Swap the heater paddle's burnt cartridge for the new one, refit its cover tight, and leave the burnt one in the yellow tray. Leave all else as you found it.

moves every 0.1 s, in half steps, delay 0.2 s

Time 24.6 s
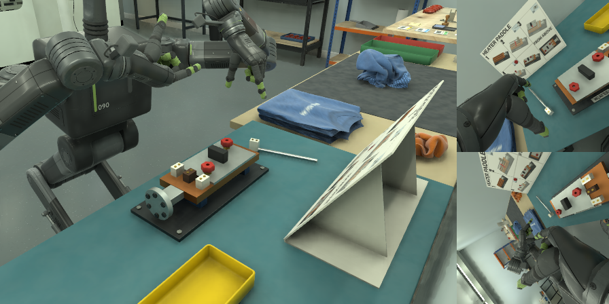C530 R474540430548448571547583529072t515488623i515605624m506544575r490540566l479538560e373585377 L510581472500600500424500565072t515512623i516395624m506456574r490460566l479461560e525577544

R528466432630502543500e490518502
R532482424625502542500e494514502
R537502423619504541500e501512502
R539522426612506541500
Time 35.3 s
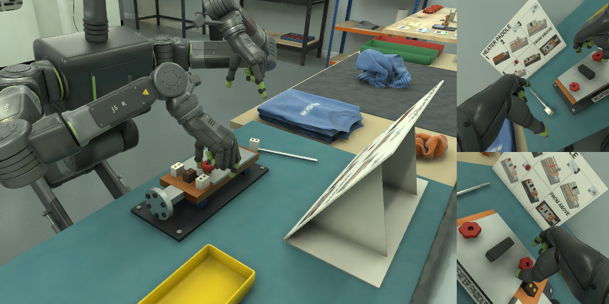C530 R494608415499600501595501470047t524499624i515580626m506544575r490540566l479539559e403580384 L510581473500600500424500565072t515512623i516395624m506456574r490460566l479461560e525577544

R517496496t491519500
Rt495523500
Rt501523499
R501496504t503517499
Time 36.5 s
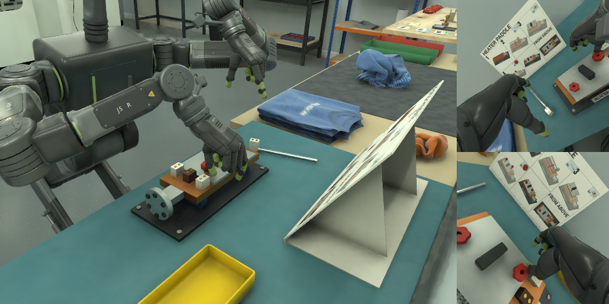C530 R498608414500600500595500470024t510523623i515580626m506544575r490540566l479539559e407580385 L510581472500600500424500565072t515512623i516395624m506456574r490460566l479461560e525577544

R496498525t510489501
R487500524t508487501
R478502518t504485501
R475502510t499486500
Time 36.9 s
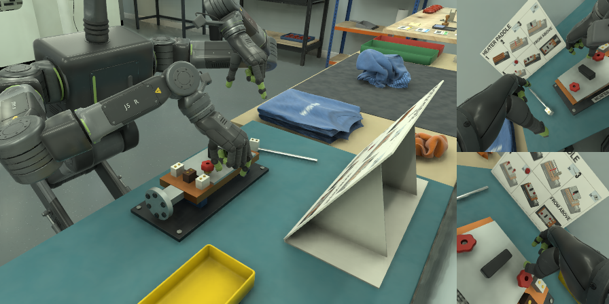C530 R499607417500600500595500470024t520523624i515580626m506544575r490540566l479539559e409579386 L510581473500600500424500565072t515512623i516395624m506456574r490460566l479461560e525577544

R474500501t498488500
R475500493
R481498487t496496500
R486498483t493504500
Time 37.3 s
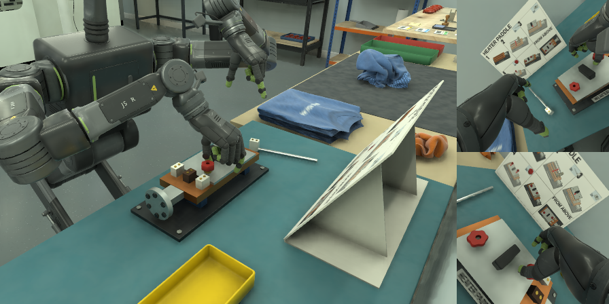C530 R495607419500600500595500470039t523508625i515580626m506544575r490540566l479539559e406580385 L510581473500600500424500565072t515512623i516395624m506456574r490460566l479461560e525577544

R493498483t495507500
R499498481t493509500
R507498478t492511500
R514498478t492513499
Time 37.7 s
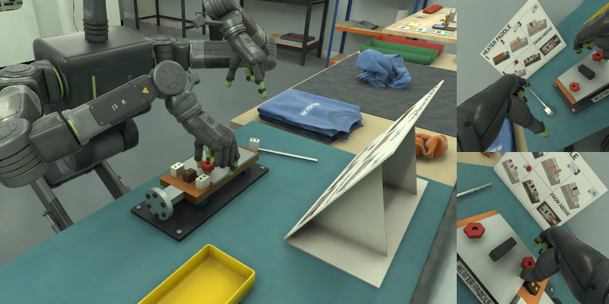C530 R493607417500600501595500470042t521505625i515580626m506544575r490540566l479539559e403580384 L510581473500600500424500565072t515512623i516395624m506456574r490460566l479461560e525577544

R520498483t493517499
R524498496t498518499
R525496507t502514499
R521496517t504509499
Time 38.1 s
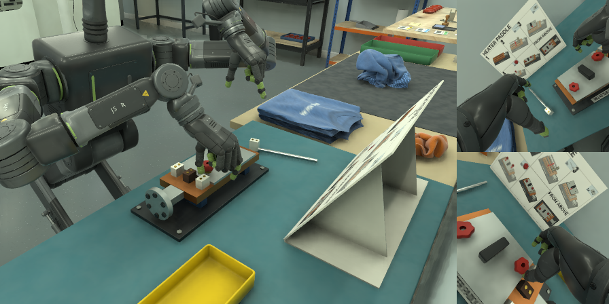C530 R495608413499600501595501470035t509512624i515580626m506544575r490540566l479539559e405581385 L510581472500600500424500565072t515512623i516395624m506456574r490460566l479461560e525577544

R513496522
R504500524t505501501e515492507
R494500523t506497502
R487502524t507493502
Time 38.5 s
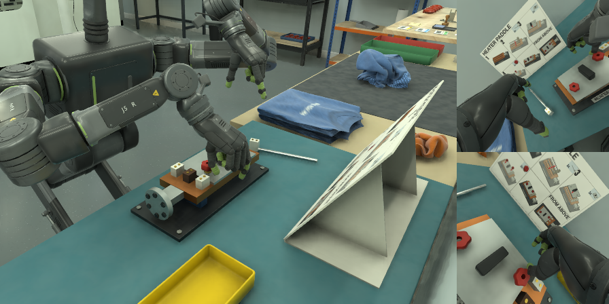C530 R499607415500600500595500470021t509525622i515580626m506544575r490540566l479539559e408580386 L510581472500600500424500565072t515512623i516395624m506456574r490460566l479461560e525577544

R483502521t507488502
R479502515t508483502
R472502505t505480502
R472502495t501479502
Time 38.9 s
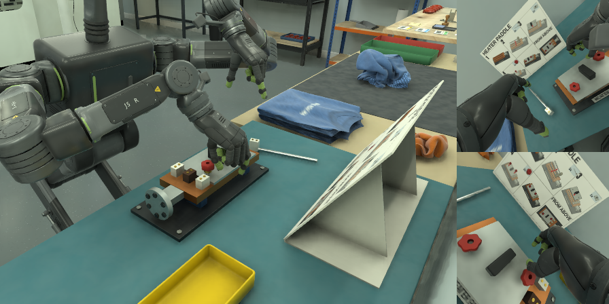C530 R498607419500600500595500470018t517529623i515580626m506544575r490540566l479539559e408579386 L510581473500600500424500565072t515512623i516395624m506456574r490460566l479461560e525577544

R476500487t496483501
R483498483t495488500
R491496480t495494499
R498496480t494499499
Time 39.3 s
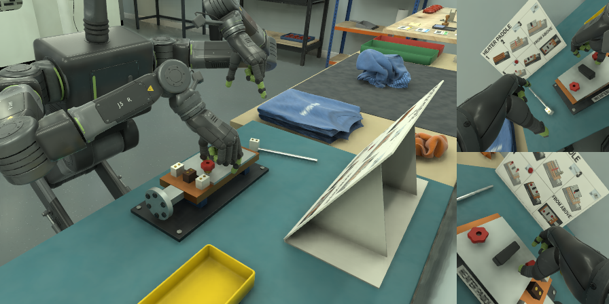C530 R493607418500600500595500470041t523506625i515580626m506544575r490540566l479539559e404580384 L510581473500600500424500565072t515512623i516395624m506456574r490460566l479461560e525577544

R505496479t493504500
R511496480t492508500
R517496486t492512500
R519496496t494515500
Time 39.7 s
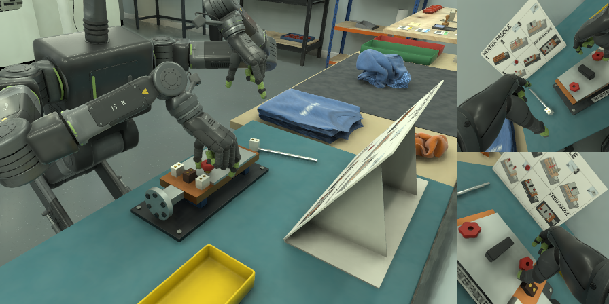C530 R494607414500600500595501470047t517499624i515580626m506544575r490540566l479539559e404580384 L510581473500600500424500565072t515512623i516395624m506456574r490460566l479461560e525577544

R521496505t499516500
R519498516t503513500
R515498521t504510500
R506498523t504505500
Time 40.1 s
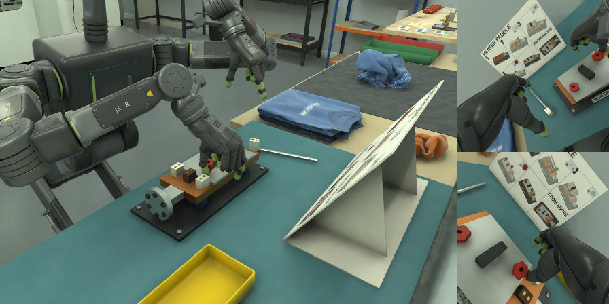C530 R497607413500600501595501470033t508513624i515580626m506544575r490540566l479539559e407580385 L510581472500600500424500565072t515512623i516395624m506456574r490460566l479461560e525577544

R497498524t505499501
R489500522t506495501
R482500520t507491502
R476500512t507487502
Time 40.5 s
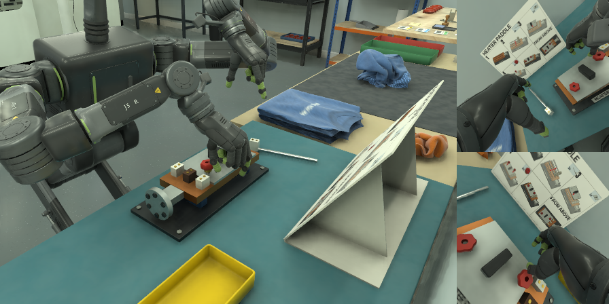C530 R499607417500600500595500470021t510526623i515580626m506544575r490540566l479539559e409579386 L510581472500600500424500565072t515512623i516395624m506456574r490460566l479461560e525577544

R474500501t503484501
R473498492t499486500
R472500488t495489500
R472498488t494494500
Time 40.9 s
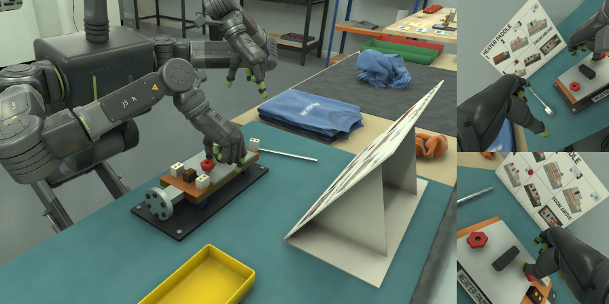C530 R495607420500600500595500470031t523516624i515580626m506544575r490540566l479539559e406580385 L510581473500600500424500565072t515512623i516395624m506456574r490460566l479461560e525577544

R467494498t494499500e476492490
R467490508t496504500
R479492508t498506500
R491496504t500506500
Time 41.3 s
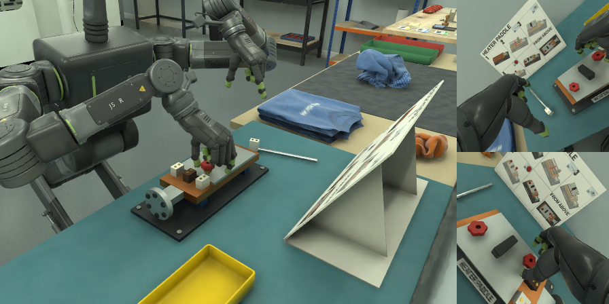C530 R489606418500600500595500470040t516507624i515580626m506544575r490540566l479539559e401579383 L510581472500600500424500565072t515512623i516395624m506456574r490460566l479461560e525577544

hold
hold
Rt500501500
hold
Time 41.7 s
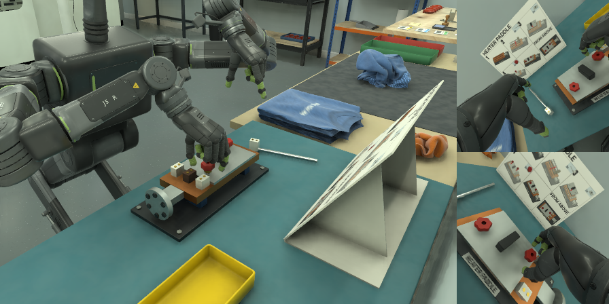C530 R487606419500600500595500470034t515513624i515580626m506544575r490540566l479539559e401579383 L510581472500600500424500565072t515512623i516395624m506456574r490460566l479461560e525577544

Rt500503500i500495500 Lt500496501i500504501
R497500500t500509500i500490500 Lt500490501i499509501
R497502500t500512500i500488500 Lt500489501i500511501
Rt500511500i500487500 Lt500487500i500513500
Rt500510500i501487500 Lt500488500i500513500
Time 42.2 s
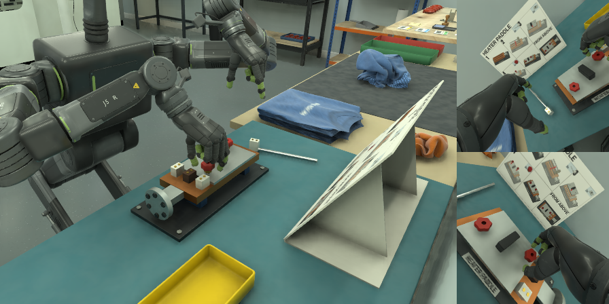C530 R487606419500600500595500470019t515522624i515570626m506544575r490540566l479539559e401579383 L510581472500600500424500565056t515502624i515405625m506456574r490460566l479461560e525577544

Rt500510500i500493500 Lt500487500i500513500
Rt500501499i500495498 Lt500495500i500504500
Rt501508497i502489496m500500498r500500498l500500499 Lt500490500i500509500m500500498r500499498l500500499
R498498501500490500500t502515495i503482493m500500497r500500497l500500497 Lt500497500i500503500m501500500r500499500l501500500
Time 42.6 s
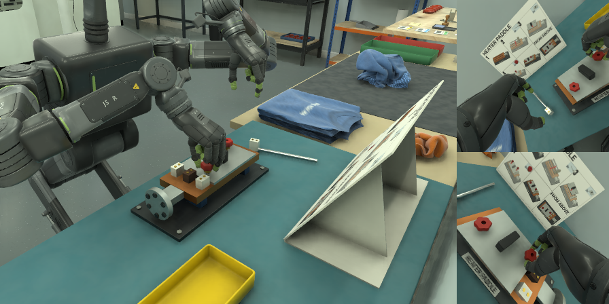C530 R487606419500600500595500470013t515526625i515566627m506544575r490540566l479539559e401579383 L510581472500600500424500565038t515490624i515418625m506456574r490460566l479461560e525577544

R497496502500464500500t502518495i503480493l501500497 Lt500496500i500505500m500501500
R496496501500444500500t502518495m500500497r500500497 L493500493500502500500t499500500i500499500m500500501r500500501
R496498501500434500500m500500497r500500497l501501498 L481508472500506500500e500482493
R496492501500442500500m500500497l501500498 L470520450500510500500e499470484
